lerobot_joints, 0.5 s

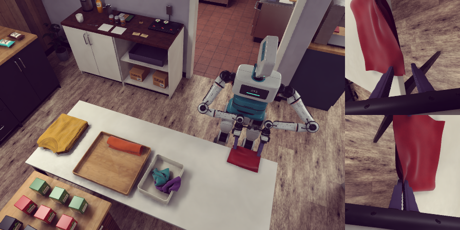R joints 52 22 -91 117 23 -87 7, 400 -9 19, 47 12 -87, 88 -8 47, 5. L joints 45 52 -96 132 4 -79 2, 380 183 2, 59 0 -81, -81 1 -59, 50. Torso joints 403. Base. Camera 1573 -106 1721, -59 -23 -77, -36 93 -1
{"right_j1.pos": 52.5, "right_j2.pos": 22.4, "right_j3.pos": -91.0, "right_j4.pos": 116.6, "right_j5.pos": 23.4, "right_j6.pos": -86.6, "right_j7.pos": 7.0, "right_grip.pos": 4, "left_j1.pos": 45.0, "left_j2.pos": 52.2, "left_j3.pos": -96.0, "left_j4.pos": 131.7, "left_j5.pos": 4.1, "left_j6.pos": -79.0, "left_j7.pos": 2.3, "left_grip.pos": 39, "t1.pos": 403.3, "forward.pos": 0.0, "left.pos": 0.0, "turn_left.pos": 0.0}

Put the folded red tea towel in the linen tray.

{"right_j1.pos": 52.5, "right_j2.pos": 22.4, "right_j3.pos": -91.0, "right_j4.pos": 116.5, "right_j5.pos": 23.5, "right_j6.pos": -86.6, "right_j7.pos": 6.9, "right_grip.pos": 0, "left_j1.pos": 45.9, "left_j2.pos": 52.1, "left_j3.pos": -95.2, "left_j4.pos": 131.5, "left_j5.pos": 5.7, "left_j6.pos": -78.9, "left_j7.pos": 1.5, "left_grip.pos": 26, "t1.pos": 403.3, "forward.pos": -0.1, "left.pos": 0.0, "turn_left.pos": 0.0}
